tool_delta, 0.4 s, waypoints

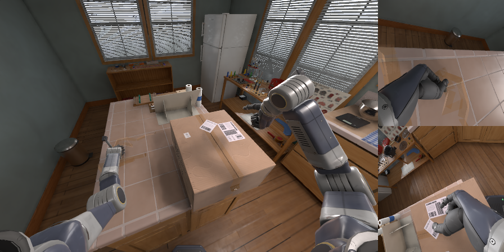R 264 318 445, -35 49 80, 70 70 -12, 28, tips 15 17 125, 15 76 125, 7 43 74, -10 41 66, -22 39 59. L -484 708 575, 10 49 87, 84 -50 18, 0, tips 35 -56 115, 20 -41 122, 5 -39 120, -11 -42 118, -27 -49 109. Base. Head 0 41. Camera 1672, 0 66 75, 100 0 0

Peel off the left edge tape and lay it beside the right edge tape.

R499498500t500501499i500500500m500500500r500500499l500500500 L500498500501499500500t487487493i499512493m500500500r500499501l500500500 B500500500 E500500
